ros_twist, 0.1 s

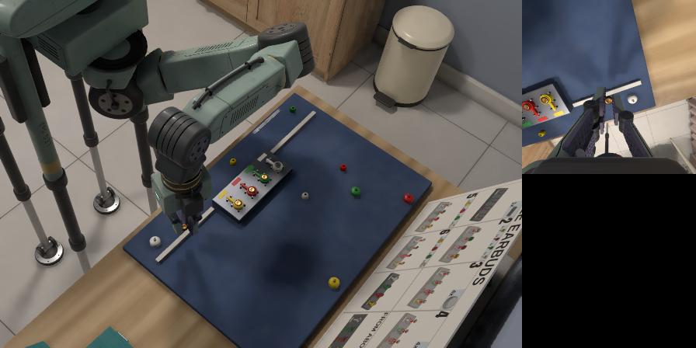R 552 -160 75, 0 0 -100, -37 -93 0, 10. Base. Camera 932 -541 1006, -30 49 -82, 78 62 8

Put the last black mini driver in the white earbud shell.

twist: {linear: {x: 0.033, y: 0.173, z: 0.011}, angular: {x: -0.02, y: 0.00, z: 0.29}}
gripper: {position: 0.008}
cmd_vel: {linear: {x: 0.000, y: 0.000}, angular: {z: 0.00}}
